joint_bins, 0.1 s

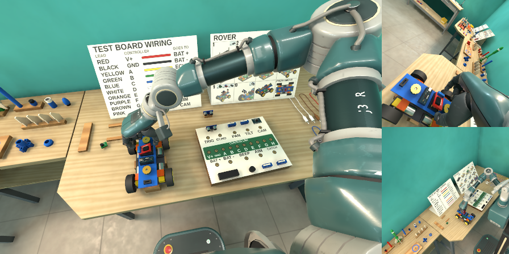R joints 104 28 -113 115 100 -35 -9, 402 88 907, 0 -3 -100, 1 100 -3, 36, tips 15 12 124, 15 82 126, 6 43 74, -10 40 66, -21 39 59. Torso joints 645. Base. Head -10 54. Camera 125 -14 1357, 57 -10 -81, -17 -99 0

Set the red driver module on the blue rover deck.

127 131 128 130 125 133 130 67 128 133 128 128 123 128 128 128 128 128 128 128 128 128 128 128 128 128 128 128 128
